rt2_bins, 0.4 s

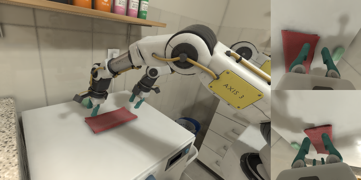R 570 159 919, 28 18 -94, -96 3 -28, 32. L 615 359 912, 28 9 -96, 96 -1 28, 32. Camera 117 573 1256, 68 -61 -40, -62 -77 12

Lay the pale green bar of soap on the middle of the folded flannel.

0 77 83 167 115 140 128 1 199 107 130 135 42 129 255
